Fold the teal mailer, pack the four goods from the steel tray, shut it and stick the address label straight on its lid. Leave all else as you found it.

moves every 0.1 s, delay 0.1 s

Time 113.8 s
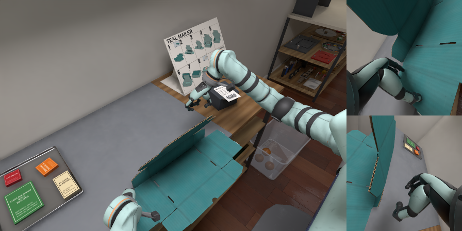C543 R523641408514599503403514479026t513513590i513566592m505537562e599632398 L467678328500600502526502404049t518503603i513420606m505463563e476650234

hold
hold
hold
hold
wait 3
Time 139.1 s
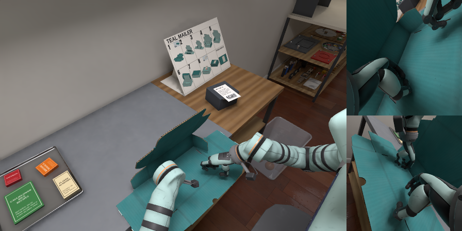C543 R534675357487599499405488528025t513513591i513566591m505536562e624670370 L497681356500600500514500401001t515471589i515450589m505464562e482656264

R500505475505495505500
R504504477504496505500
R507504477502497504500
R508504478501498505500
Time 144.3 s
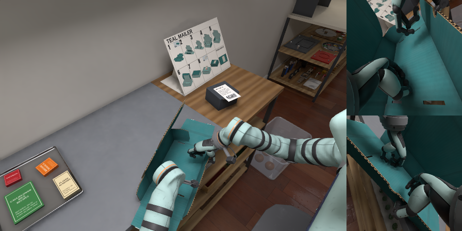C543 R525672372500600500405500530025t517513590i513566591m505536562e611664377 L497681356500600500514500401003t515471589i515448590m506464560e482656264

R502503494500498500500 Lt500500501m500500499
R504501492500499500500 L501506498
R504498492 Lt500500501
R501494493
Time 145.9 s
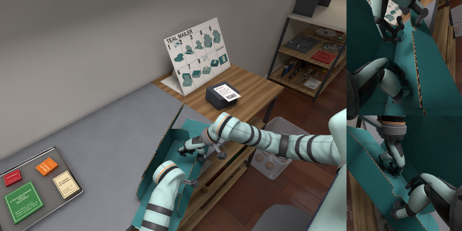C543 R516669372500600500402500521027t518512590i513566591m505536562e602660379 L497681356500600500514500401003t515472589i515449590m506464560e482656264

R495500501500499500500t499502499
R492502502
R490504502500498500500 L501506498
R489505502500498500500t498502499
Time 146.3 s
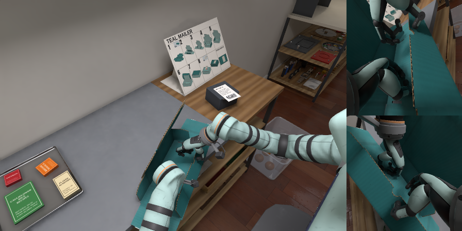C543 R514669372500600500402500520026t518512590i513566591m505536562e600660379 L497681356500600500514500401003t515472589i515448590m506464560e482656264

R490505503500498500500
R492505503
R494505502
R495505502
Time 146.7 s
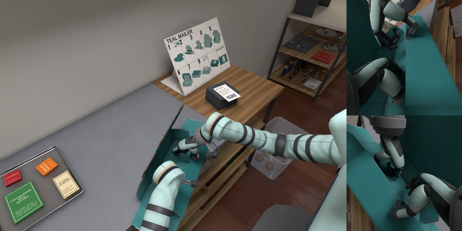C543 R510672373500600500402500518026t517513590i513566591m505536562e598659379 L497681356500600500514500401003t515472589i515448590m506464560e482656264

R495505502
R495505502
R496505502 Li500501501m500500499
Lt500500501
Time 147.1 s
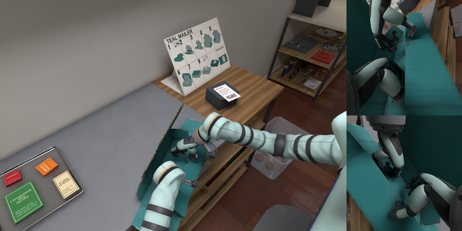C543 R509672374500600500402500518026t517512590i513566591m505536562e598659379 L497681355500600500514500401003t515472589i515448590m506464560e482656264

hold
Lm500500499
R499504500 Li500502501m500499498
R501502500t498503499 Lt501500500
R503499499
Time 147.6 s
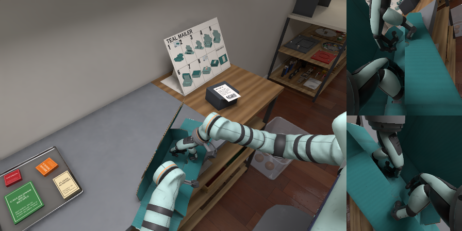C543 R509672374500600499402500518026t517512590i513566591m505536562e598659379 L497681355500600500514500401003t514471589i515448590m506463558e482656264

R506496497
R509494495500501500500
R512493494500502500500e506504497
R514494494500503500500t499500500
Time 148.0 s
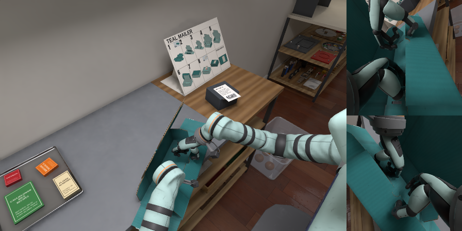C543 R512670373500600500402500519024t516515589i513566591m505536562e600660379 L497681356500600500514500401003t515472589i515449589m506463557e482656264

R515496493500503500500 Lt500500501i500500502
R516497493500503500500t500499500
R516498493500503500500 Lm500500501
R515500494500503499500t501499500 Lt500501501
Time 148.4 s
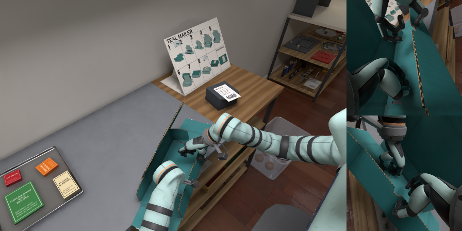C543 R518668370499600500403499523024t515514590i513566591m505536562e604662378 L497681356500600500514500401003t515471589i515449589m506463557e482656264

R513502495500502499500t501499500
R511502495500502500500 Li500499502
R510503496500502500500t499499501 Lm500501501
R509503497500502500500t498499501
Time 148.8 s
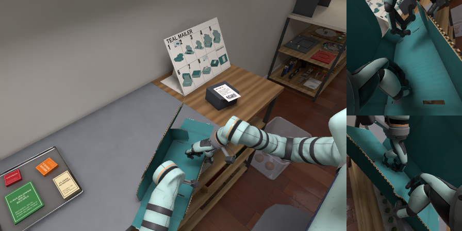C543 R524669368499600500404500527025t516514590i513566591m505536562e609664377 L497681356500600500514500401003t515471589i515449589m506463558e482656264

R507503498 Lt500502501m500500501
R504502498500501499500t498500500
hold
R501500499500500500500 Lt500501501
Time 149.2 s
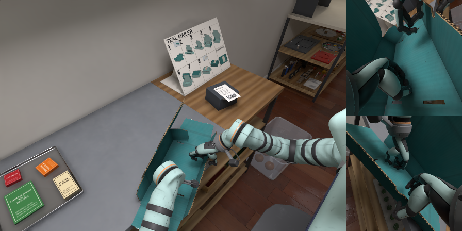C543 R526671368500600500404500529026t514513591i513566591m505536562e610665376 L497681356500600500514500401003t515471589i516449589m506463559e482656264

hold
hold
hold
Rt500499503i500502504m500500503
Rt501493510i501510511m499501517
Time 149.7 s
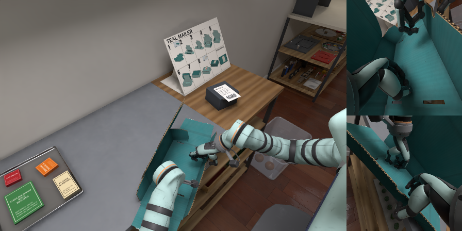C543 R526671368500600500404500529026t513513591i513566592m505536563e611665376 L497681356500600500514500401003t515471589i516449589m506463559e482656264

Rt502485513i502518513m498524537
Rt499480509i503519508m499546538
Rt501483503i504511502m499545524
Rt499491500i503504500m500532507
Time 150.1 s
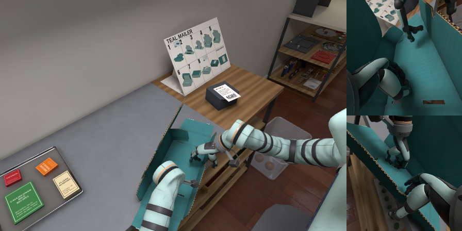C543 R526671368500600500404500529075t514493604i516588604m503574605e611665376 L497681356500600500514500401003t515471589i516449589m506463559e482656264

Rt499496500i502501500m500516500
hold
hold
R504491505500497500500
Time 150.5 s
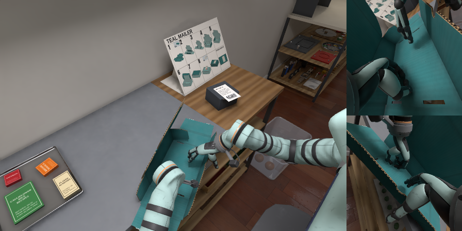C543 R526671368500600500404500529080t513490603i518589604m503589605e611665376 L497681356500600500514500401003t515471589i516449589m506463559e482656264

R509483511500495501500
R512480513500494502500 Li500500502
R514480514500493502500
R516483517501492501500e515491511 Lm500500499
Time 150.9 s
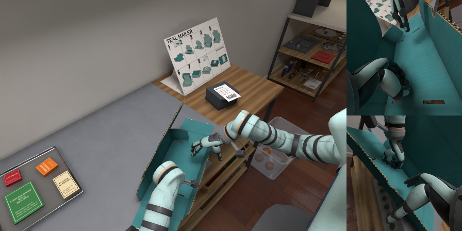C543 R531664373498600500402498520080t513490603i518589604m503589605e615660382 L497681356500600500514500401003t515471589i516449589m506463560e482656264

R517487518501491501500
R520492518500489500500
R522495519500488499500
R524496519500487499500e523494504
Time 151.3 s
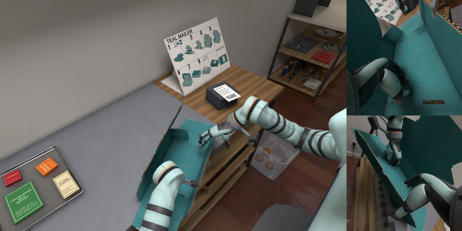C543 R539660382497600500400497504080t513490603i518589604m503589605e625657386 L497681356500600500514500401003t515471589i516449589m506463559e482656264

R526497519500487499500
R526497519500487498500 Lm500500501
R524497519500487498500e518492504
R521498519500487498500
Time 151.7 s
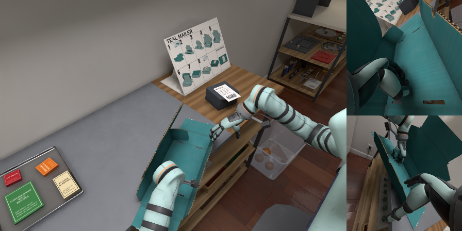C543 R551659390499600500401499483080t513490603i518589604m503590605e635654387 L497681356500600500514500401003t515471589i516449589m506463559e482656264

R518500518500487499500
R516507518500488499500
R513514518500488499500e503503496
R510519514501489499500
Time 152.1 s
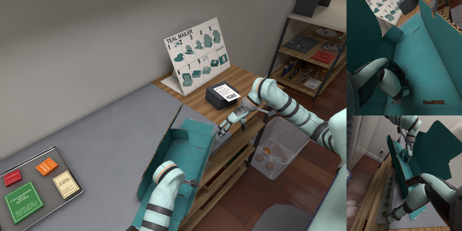C543 R558662399500600499406499465080t513490603i518589604m503589605e639653387 L497681356500600500514500401003t515471589i516449589m506463559e482656264

R505522508501490499500
R498521504500492500500 Li499499502
R493518502500495500500
R494510500
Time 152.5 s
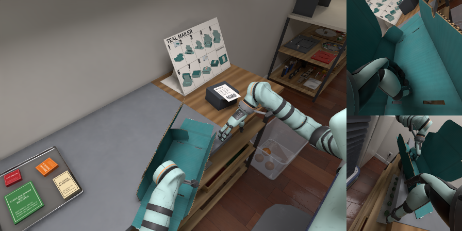C543 R558672401500600499411499453080t513490603i518589604m503590605e636656384 L497681356500600500514500401003t515471589i515449589m506463559e482656264

R498502499501499500500
R500499499
hold
R498499501e495502500
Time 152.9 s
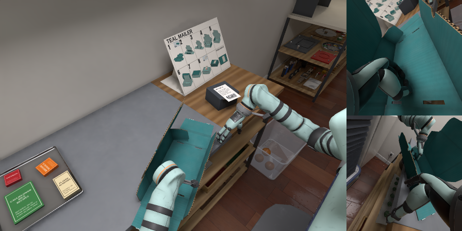C543 R557673401500600500412500453080t513490603i518589604m503589605e636657384 L497681356500600500514500401003t515471589i515449589m506463559e482656264

R491498507500497500500
R484498513500493499500
R480498514500491499500
R478497511500491500500
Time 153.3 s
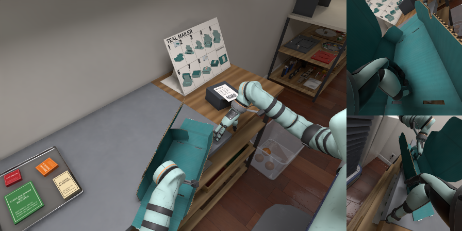C543 R552673406501600499417500445080t513490603i518589604m504589605e628654388 L497681356500600500514500401003t515471589i515449589m506463559e482656264

R477497507501492501500e470495507
R477497504501492500500
R477499500501492500500
R477500496501492500500
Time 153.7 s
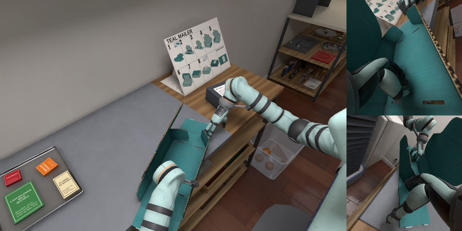C543 R542672408500600500424500434080t513490603i518589604m504589606e616651391 L497681356500600500514500401003t515471589i515449589m506463559e482656264

R480500493500492500500
R483499492500492500500m499502499
R486498489500493501500
R489498487501495501500
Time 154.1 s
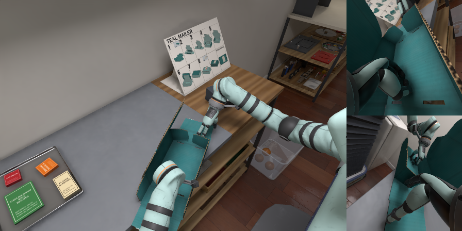C543 R534673405500600499433500426080t513490603i518589604m503589605e608649391 L497681356500600500514500401003t515471589i515449589m506463559e482656264

R492498486501496500500
R494499487500497500500
R497500487500497500500i500502499m500499500
R499499487500497500500e497505495
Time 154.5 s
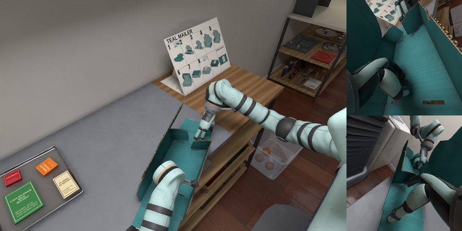C543 R531673399500600500437500422080t513490603i518587605m503590605e606650390 L497681356500600500514500401003t515471589i515449589m506463559e482656264

R500499488i500503499
R500499490500498500500
R501499491i501505498
R502499493499499500500i501504499
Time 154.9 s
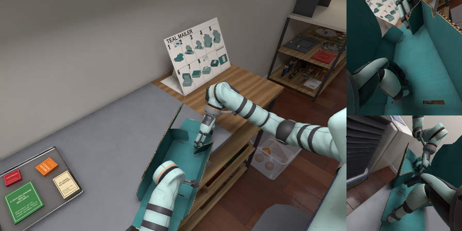C543 R531673395500600500439500421080t513490603i517589604m503590605e606652389 L497681356500600500514500401003t515471589i515449589m506463559e482656264

R501499496
R500499498500499500500
hold
hold
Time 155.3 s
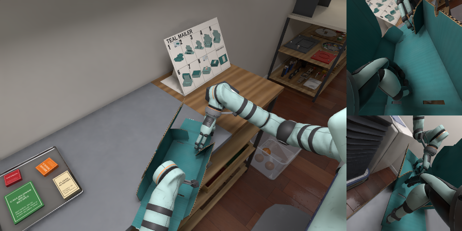C543 R532673394500600500440500420080t513490603i518591604m503590605e606652389 L497681356500600500514500401003t515471589i515449589m506463559e482656264

Ri501501500
hold
Ri501500500
hold
Ri501499500
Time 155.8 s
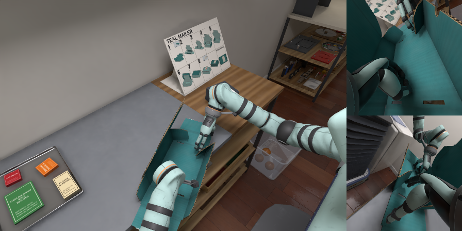C543 R532673394500600500440500420080t513489603i518590604m503590605e606652389 L497681356500600500514500401003t515471589i515449589m506463559e482656264

R501499500 L500505498499501500500
R505501499500502500500 L500504498499503500500
R509502499500504500500 L501502498499506500500
R511503498500505500500 L501502498500508501500
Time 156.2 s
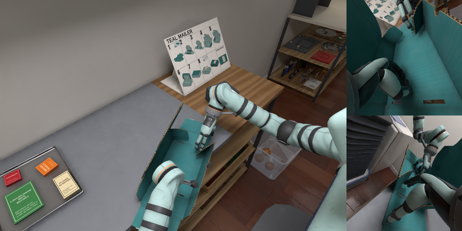C543 R533673394500600500438500421080t513490603i518587605m503590605e609653388 L497681356501600500511499401003t515471589i515449589m506463559e481655264

R512503496500505500500i500504499 L501502499500509500500
R511501493500506500500 L501502499499510500500
R510499491500506500500i500504499 L501502499499510500500t499502501m500500501
R509499490500506500500 L500502499500511500500
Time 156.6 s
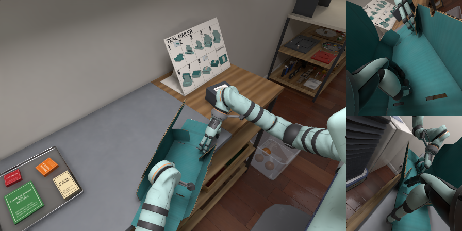C543 R538674392500600500432500427080t513489603i518590604m503590605e615656386 L497681356500600500497500400003t515472589i515449590m506463559e480654264

R509500489500507499500 L499503499500511500500
R509499488499507499500i501501500 L500503499499512500500
R509499488500507500500 L500503499499512500500
R508499488500507500500e510509491 L500503499500512500500m500500501
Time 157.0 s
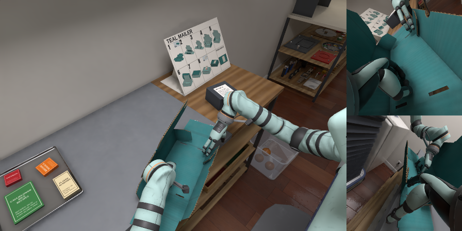C543 R542674388500600500424500435080t513489603i517590604m503590605e622659384 L497681356500600499480499402003t515472589i515450589m506463560e478652264

R508499488499506500500i502500500 L500503499500511500500
R507499488499506500500 L499503499499511500500
R506499489500506500500 L499503499499511500500
R506499490500506500500 L499503499500510501500
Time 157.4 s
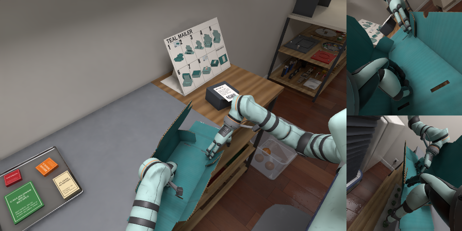C543 R545674383500600500418500443080t513490603i518591604m503590605e626662381 L497681356500600499464499407003t515472589i515450589m506463561e477650265

R505499490500505500500i502499501 L500503499500509501500
R504499490500505499500 L500503500499508500500
R504499492500504499500 L500503500499507500500
R502500495 L499503500500504500500i499497502
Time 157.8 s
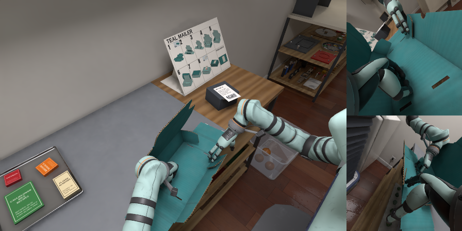C543 R547674379500600500413500451080t513490603i518589604m503590605e629663379 L497681356500600499452499412003t515473589i515450589m506463561e477649267

Ri501500500 L499503499
R500499499
R500499499500500500500
hold
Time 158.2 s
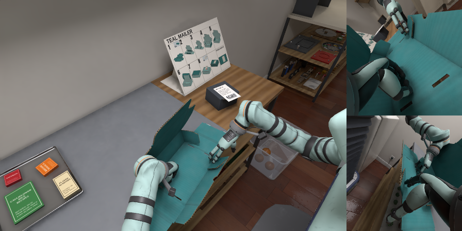C543 R547674378500600500413500451080t513490603i518588604m503590605e630663379 L497681356500600500450500413003t515472589i515450589m506463561e477649267

hold
L500502499
L500501499
R501499498500500500500 L500500499499503500500
R502499496500501500500 L500500499500505500500
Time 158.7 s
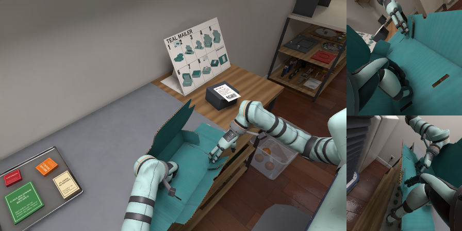C543 R547674378500600500412500452080t513490603i518588605m503590605e630663379 L497681356500600499449499414003t515473589i515450590m506463561e477648267

R502499495500502500500i502502500 L500500499500506501500
R502499494500502500500 L500500499500506500500
R502499495500502500500 L500500499500506500500
R502499495500502499500 L500500499500506500500
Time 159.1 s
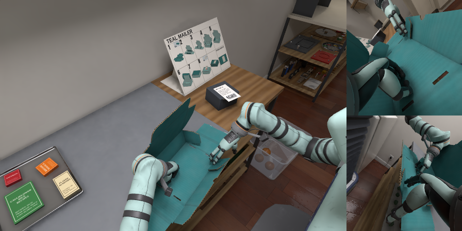C543 R548674376500600500411499455080t513490603i519589604m503590605e631664378 L497681356500600500441500419004t515473590i515449590m506463561e477648268

Ri500501500
hold
R500499499500500500500
hold
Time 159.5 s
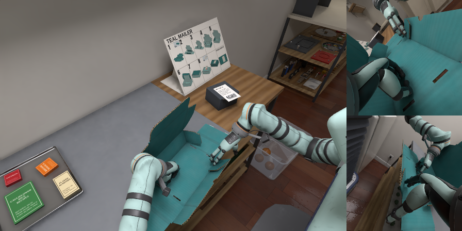C543 R548674376500600500410500456080t513490603i518590604m503590605e631664378 L497681356500600500439500421004t515473590i515449590m506463561e477647268

Ri500499500
hold
R501499495500502500500e499504495
R503499492500504500500
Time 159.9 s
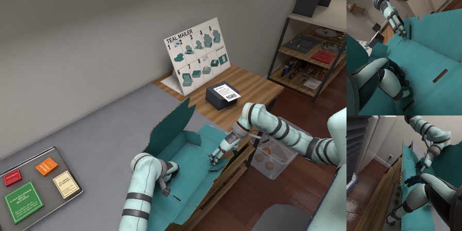C543 R548674375500600499410500457080t513490603i518589604m503590605e631665377 L497681356500600500439500421004t515473590i515449590m506463561e477647268

R504499490501505500500
R504499488500506500500
R503499488500506500500
R502499491500505500500i501499500
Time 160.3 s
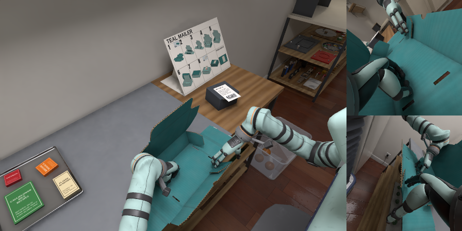C543 R550674371500600500406500465080t513490603i518590604m503590605e634666374 L497681356500600500439500421005t515473590i515449590m506463561e477647268

R501499495
Ri501497501
R500499499i500495502
Ri500494502
Ri501494502
Ri501494502 L500502500
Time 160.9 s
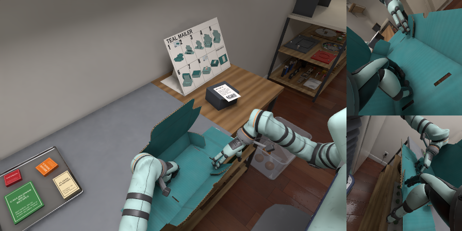C543 R550674369500600499405500467080t513490603i517587604m503590605e634667373 L497681356500600500439500421005t515473590i515448590m506463561e477647268

Ri501493502 L500504500
L500504499
Ri501493501 L500505499499501501500
Lt500499501i500500502
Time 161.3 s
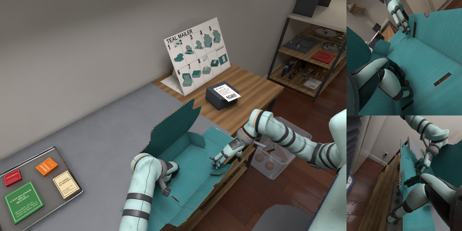C543 R550674369500600500405499467080t513489603i517585605m503590605e634667373 L497681356500600500439500421005t515473589i515448590m506463561e477647269

Ri501494501 Li500501501m500500499
Ri501494501 Lt500498500m500500498
Lm500500497
Ri501493502 Lt500498500i500501501
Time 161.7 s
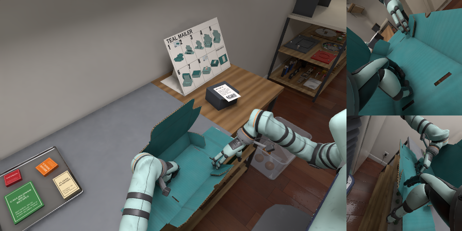C543 R550674369500600499405499467080t513489603i517583605m503590605e634667373 L497681356500600499438499421004t515473589i515449589m506463560e477647269

Ri501493502 Lm500500497
R500500501501498499500i501492502
R498500509501492499500
R496499518500486500500e491492512 L500505498
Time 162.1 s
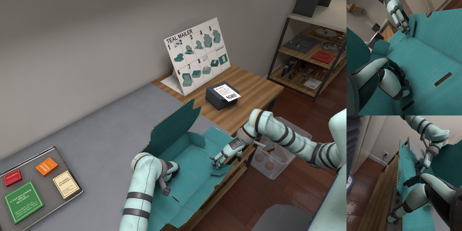C543 R550674370500600500406500465080t513490603i518581606m503590605e633666375 L497681356500600499438500421003t515472589i515449589m506463557e477647269

R495498520500487500500 Lt500500501i500500502
R494496518500492500500i500500499 Lt500501501m500500501
R498495518i500502500 Li499499502
R503495518i499510498 Lm500500502
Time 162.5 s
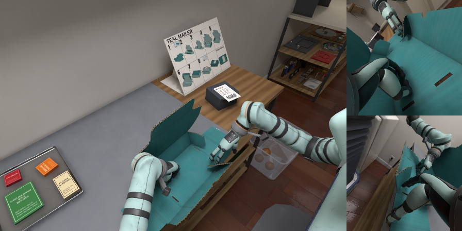C543 R548673379500600499413499451080t513490603i518575607m503590605e630662380 L497681356500600499438500421002t515472589i516450589m506463557e477647269

R507495515501502500500i499512498 Li499498502m500500502
R509495511501504499500i500510498e506498501 Lt500502501m500500502
R511495507500505500500 Lm500500502
R512496505500505500500 L499505498
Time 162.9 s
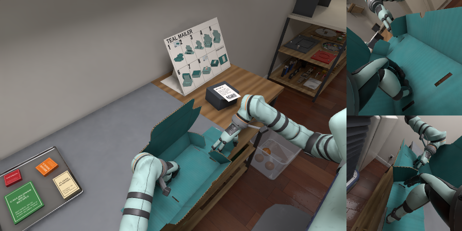C543 R551672385500600500411500454080t513490603i518588605m503590605e633661381 L497681356500600499438499421002t515472589i515450589m506463559e477647269

R508498502
R502499500
Lt500501501
L499506498
